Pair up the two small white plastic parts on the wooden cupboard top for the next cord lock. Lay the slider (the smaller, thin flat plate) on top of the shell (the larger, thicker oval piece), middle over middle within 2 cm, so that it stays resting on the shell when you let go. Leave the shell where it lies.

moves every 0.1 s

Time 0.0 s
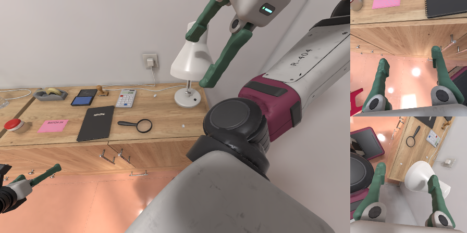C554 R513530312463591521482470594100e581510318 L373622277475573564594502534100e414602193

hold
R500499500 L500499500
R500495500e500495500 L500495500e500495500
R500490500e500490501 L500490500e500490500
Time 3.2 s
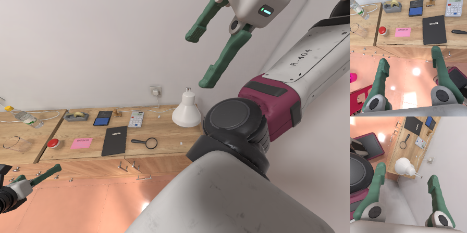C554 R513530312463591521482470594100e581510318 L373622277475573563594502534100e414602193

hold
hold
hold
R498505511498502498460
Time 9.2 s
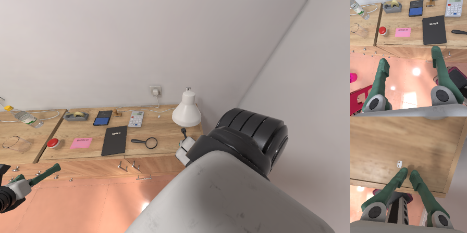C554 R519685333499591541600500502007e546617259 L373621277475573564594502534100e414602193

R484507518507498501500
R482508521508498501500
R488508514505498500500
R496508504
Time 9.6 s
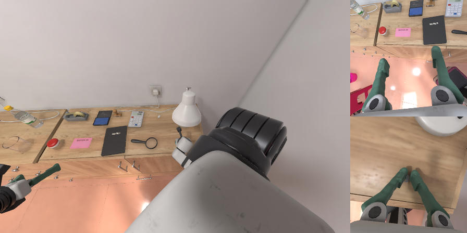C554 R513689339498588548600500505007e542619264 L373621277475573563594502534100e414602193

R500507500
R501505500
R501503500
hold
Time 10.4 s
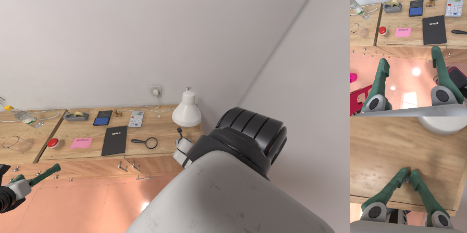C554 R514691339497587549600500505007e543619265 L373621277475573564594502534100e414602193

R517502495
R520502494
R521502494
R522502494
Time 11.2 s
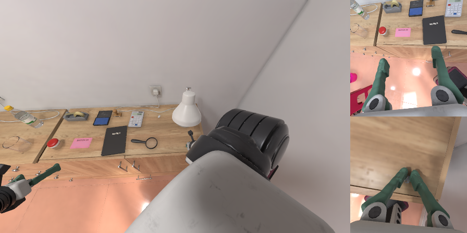C554 R531691334497587549600500505007e554615259 L373621277475573564594502534100e414602193

R515501486
R511501484
R506502485
R503502488
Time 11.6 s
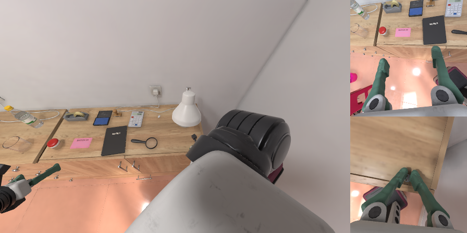C554 R535691328497587549600500505007e556613254 L373621277475573564594502534100e414602193

R501502493
hold
hold
R500502499500504500500
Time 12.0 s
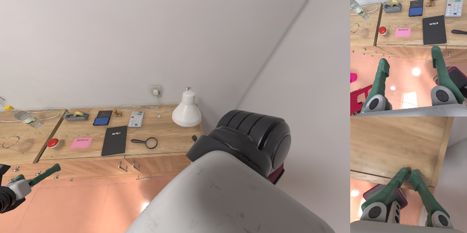C554 R535691327498587549600500504007e556612252 L373621277475573564594502534100e414602193

R501501498500508500500
R501502497499508500500
R500502498499506500500
hold
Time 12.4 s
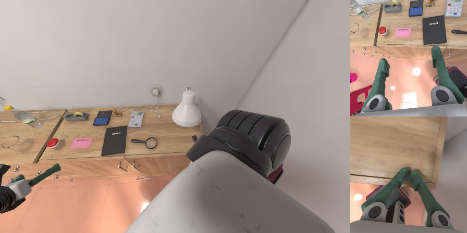C554 R535691326503587548600500494007e554612251 L373621277475573564594502534100e414602193

hold
hold
R500498501
R500496502500500500503
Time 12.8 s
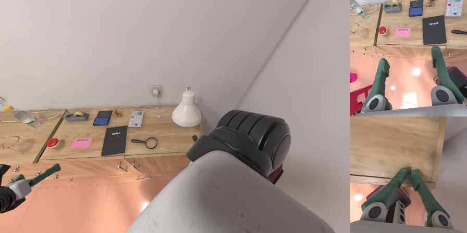C554 R535690326503588548600500494007e554612251 L373621277475573564594502534100e414602193

R500496502
R500498501500499500500
R499500504500494500500
R499501508500489500500
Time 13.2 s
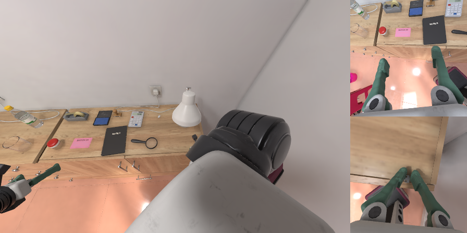C554 R535690327500588548600500500010e555612252 L373621277475573564594502534100e414602193

R499503506500492500500
R500505502
R500504498
R500501495
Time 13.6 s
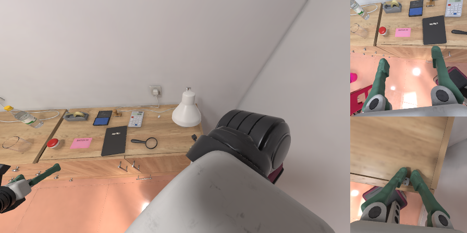C554 R535691328498588548600500505010e556613253 L373621277475573563594502534100e413602193

R500500493
R500500494
R501500495
R501500497500500500508
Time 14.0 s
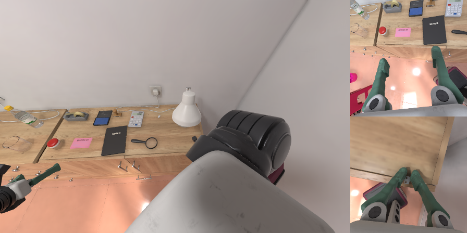C554 R535691325498588548600500505010e556612251 L373621277475573564594502534100e414602193

R500500498
hold
hold
hold
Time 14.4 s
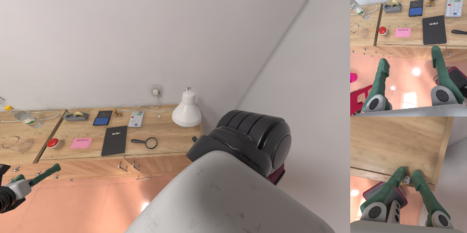C554 R535691325498587548600500505018e556612250 L373621277475573564594502534100e413602193

hold
hold
R500498499
R500497497
R500498496
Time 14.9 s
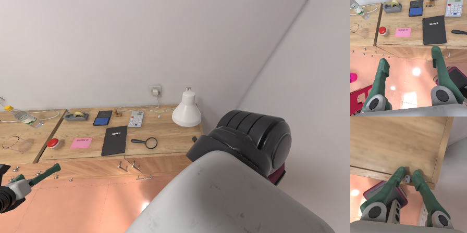C554 R535690324498588548600500505018e556611249 L373621277475573563594502534100e414602193

R501499496
hold
hold
hold
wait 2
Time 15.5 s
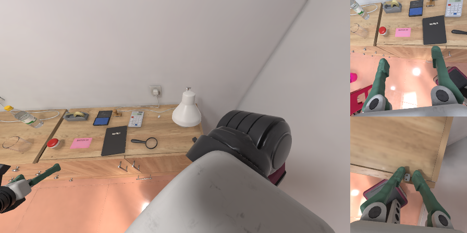C554 R536690323498588548600500505018e556611248 L373621277475573563594502534100e413602193

R500500499500498500500
R500501499500497500500
R500502500
R500502500
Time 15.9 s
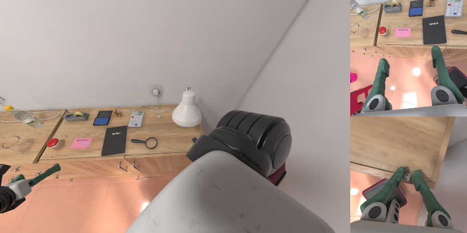C554 R535691323497587548600500508018e556611249 L373621277475573564594502534100e413602193

R500502500
R500502500
R500502500
hold
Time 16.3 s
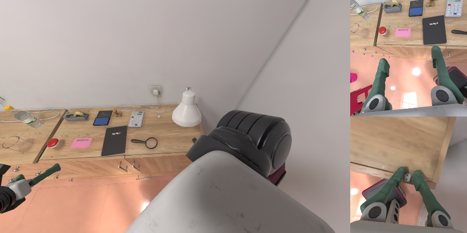C554 R536691323497587548600500508018e556611249 L373621277475573564594502534100e414602193

R500500500
hold
hold
R500500500500500501494
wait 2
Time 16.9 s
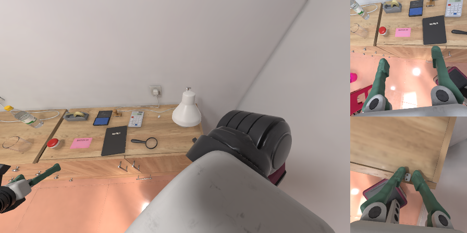C554 R535691323496587548600500508014e556611249 L373621277475573564594502534100e414602193

hold
hold
hold
R500499500
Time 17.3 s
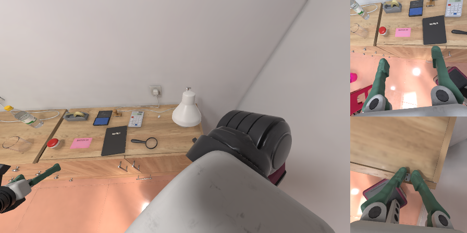C554 R535691323496587548600500508012e556611249 L373621277475573564594502534100e414602193

R500497501
R500496503
R500496507
R499495513
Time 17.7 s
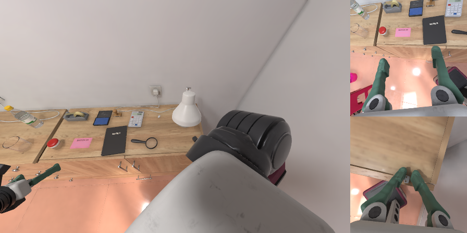C554 R535690325496587548600501508012e557611250 L373621277475573564594502534100e414602193

R499495517
R500496516
R499497513
R499498508
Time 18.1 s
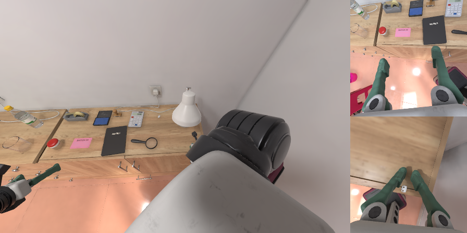C554 R535688332496588548600501508012e558613255 L373621277475573563594502534100e413602193

hold
hold
hold
hold
hold
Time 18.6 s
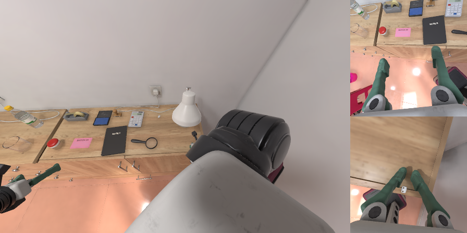C554 R535688332496587548600500508012e559613256 L373621277475573564594502534100e414602193

R501501494500499500506
R501502487
R501502480
R501503477
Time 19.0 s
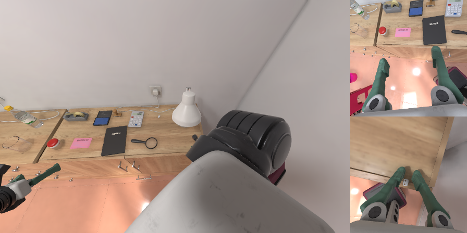C554 R535689325496587548600500508018e557611251 L373621277475573563594502534100e413602193

R501504484500499500500
R500505495
R500505500
R500504501
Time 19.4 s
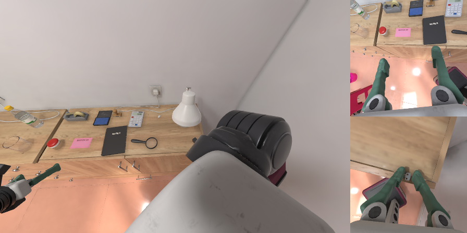C554 R535691323495587548600500509018e556610248 L373621277475573564594502534100e414602193

R500504501
R500503500
hold
hold
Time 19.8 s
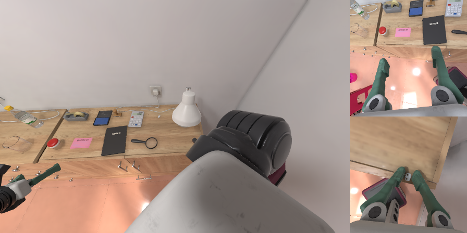C554 R535691323495587548600500509018e556611249 L373621277475573564594502534100e414602193

hold
hold
hold
R500500501
hold
hold
R500501501
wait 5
R500501501500500500494
hold
hold
R500501501500500500504
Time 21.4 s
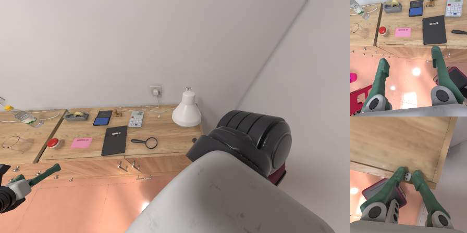C554 R536692323496587548600500509017e556611249 L373621277475573564594502534100e414602193

hold
hold
R500500501
R500498501
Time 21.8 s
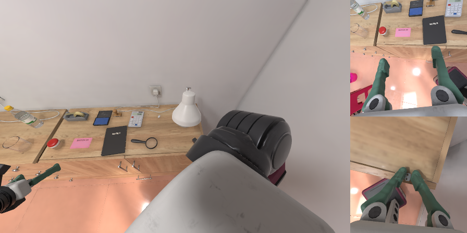C554 R535691323495587548600500509012e556611249 L373621277475573564594502534100e414602193

R500496502
R500496503
R500496504
R499496507
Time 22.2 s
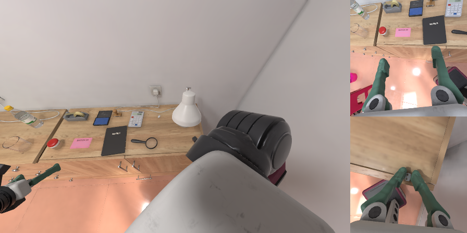C554 R535690325495587548600500509012e557611249 L373621277475573564594502534100e413602193

R499497506
hold
hold
hold
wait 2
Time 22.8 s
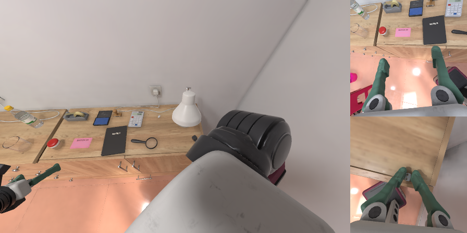C554 R535689326495587548600500509012e557611250 L373621277475573564594502534100e414602193

R497495510500499500500
R492491520
R485489528500498500500
R477488534501497500500
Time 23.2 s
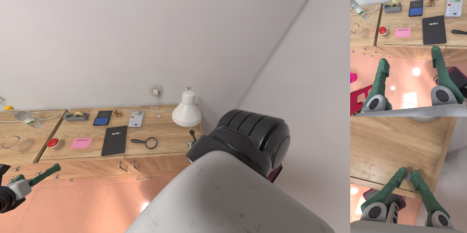C554 R530685336494587549599500512012e557613256 L373621277475573564594502534100e413602193

R470490534501497500500
R467494531
R465496529500498500500
R463497528500497500500
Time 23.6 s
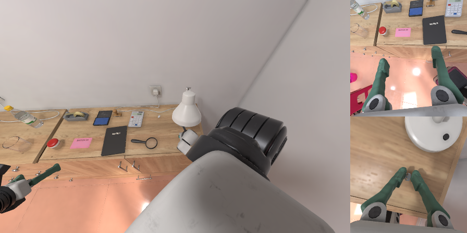C554 R515683349492587549599500516012e550619270 L373621277475573563594502534100e414602193

R463497528501497500500
R464497528501497500500
R464497528500497501500
R464497526500497501500
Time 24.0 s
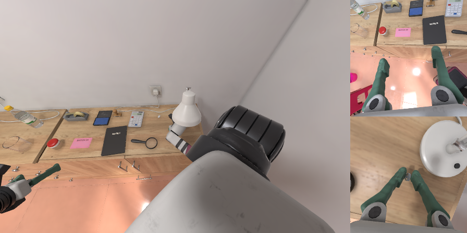C554 R499682362490587549598500520012e538621283 L373621277475573563594502534100e413602193

R470497522501498500500
R479498516501498500500
R489498508
R497499502
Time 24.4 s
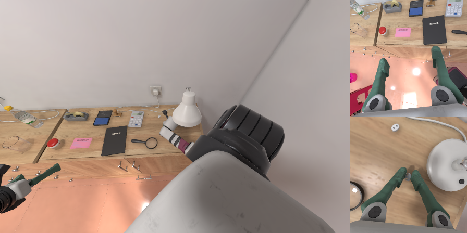C554 R491681368489586549597500522012e531620291 L373621277475573563594502534100e414602193

hold
hold
hold
L500501500
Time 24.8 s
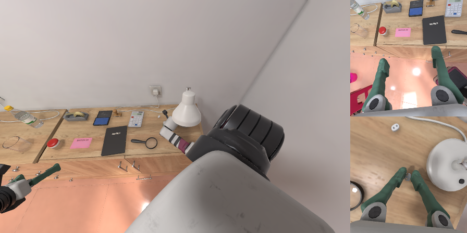C554 R491681368489586549597500522012e530620292 L373621277475573564594502534100e413602193

L500503500
R500499500e500503500 L500506500e501504500
Re501508499 L500508500e500508500
Re502511499 L500510500e499510500
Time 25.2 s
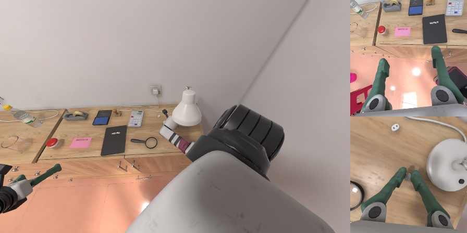C554 R491679368488586549597500522012e531619291 L373622277475573564594502534100e414601193

Re502513499 L500511500e499512500
Re502514499 L500513500e500514500
Re502516499 L500515500e500516500
Re502518500 L500517500e500518500
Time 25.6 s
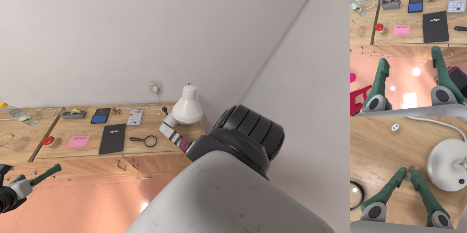C554 R491672368488586549597500522012e532619291 L373622277475573564594502534100e414601193

Re501519501 L500519500e500519500
Re501519501 L500519500e500519500
Re501519502 L500520500e500520500
Re500520503 L500521500e501520500
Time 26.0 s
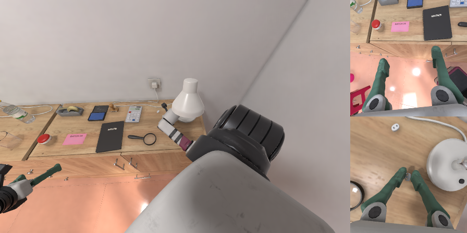C554 R491663368488586549597500522012e532619291 L373622277475573564594502534100e414601193

Re500520503 L500522499e501521500
Re500520504 L500522499e501521499
Re499520505 L500521500e500521500
Re499520505 L500520500e500521500
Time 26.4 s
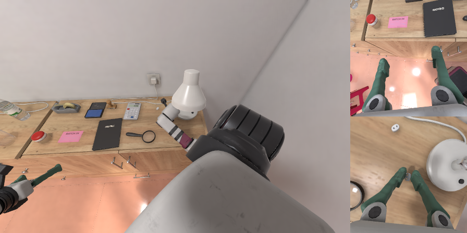C554 R491654368488586549597500522012e533619293 L373623277475573564594502534100e414601193

Re498519506 L500520500e500520500
Re498518506 L500519500e500519500
Re498518507 L500518500e499519500
Re498519508 L500516500e498519500
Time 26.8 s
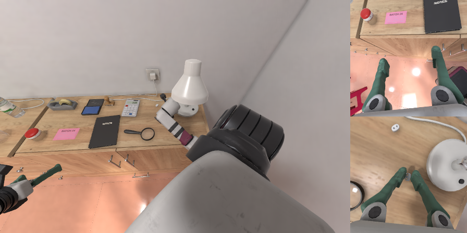C554 R491645368488586549597500522012e532618295 L373622277475573564594502534100e414601193

Re498516507 L500514500e498516500
Re498512506 L500512500e500513500
R500501500e498509505 L501511500e500511500
Re499508504 L501509500e501509500
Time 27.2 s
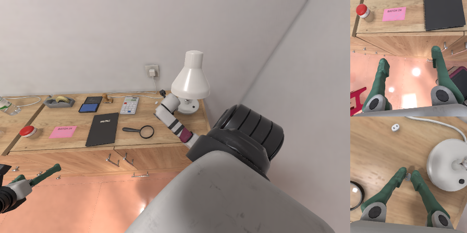C554 R491639368488586549597500522012e531618298 L373621277475573564594502534100e414601193

L500507500e500507500
L500504500
L500502500
hold
hold
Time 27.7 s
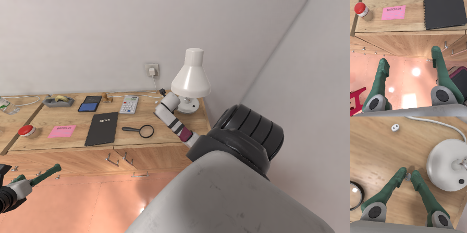C554 R491638368489586549597500522012e531618299 L373622277475573564594502534100e414602193

hold
R494501506
R486501513500499500500
R479501520500498500500
R474501524501497500500
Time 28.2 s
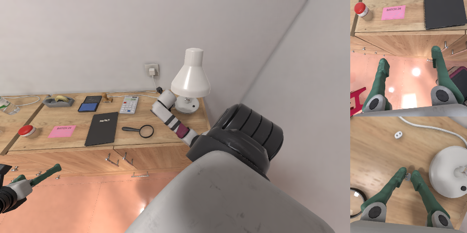C554 R485638373488586549597500524012e527617304 L373622277475573564594502534100e414602193

R473501526
R474501525501498501500
R478500520501498501500
R483500515501498500500
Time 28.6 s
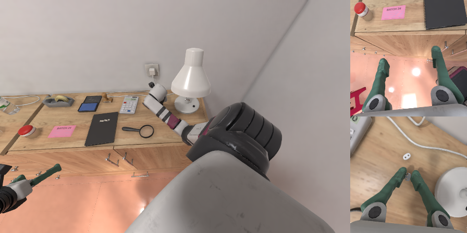C554 R474639383486586549596500526012e519612312 L373622277475573563594502534100e414602193

R491500508
hold
hold
hold
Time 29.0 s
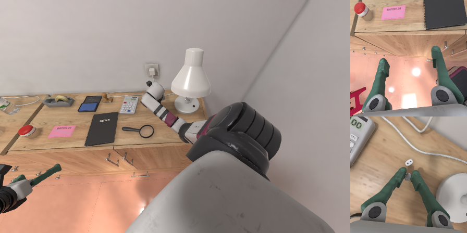C554 R472639386486586550596500528012e517611314 L373622277475573563594502534100e414602193

hold
hold
R499501505
R497502510
R495503515
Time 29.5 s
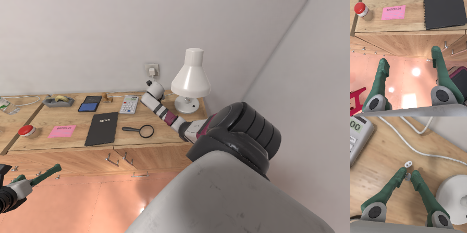C554 R471640388486586550596500527012e516610316 L373622277475573564594502534100e414602193

R494504518
R495509517
R497513513
R498512506
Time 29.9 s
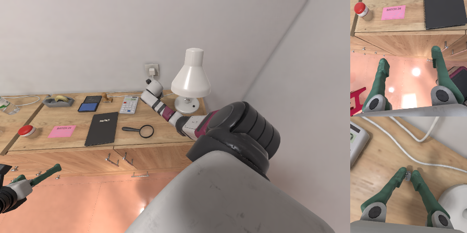C554 R469644395486586549596499527012e513606320 L373622277475573563594502534100e414602193

R499508501
R500505499
R500503500
R500502500
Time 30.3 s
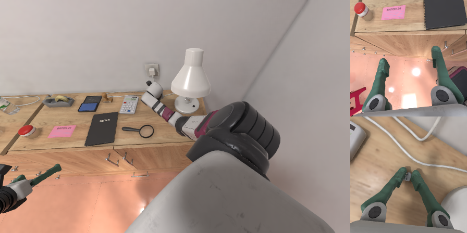C554 R469646395486586550596500528012e513606320 L373622277475573564594502534100e414602193

hold
hold
hold
hold
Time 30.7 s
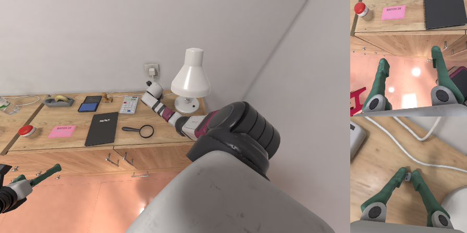C554 R469646395486586550596500528012e513606320 L373622277475573563594502534100e414602193

hold
R500501500
R500502500
hold
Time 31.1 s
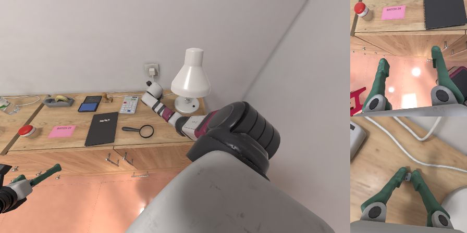C554 R469647395486586550596500528013e513606320 L373622277475573564594502534100e414602193

hold
hold
R500501500500500500514
R500501500500500500506
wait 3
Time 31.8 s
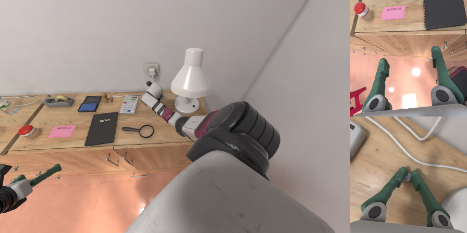C554 R469647395486586550596500528012e513606320 L373622277475573564594502534100e414602193

hold
hold
hold
R500497500
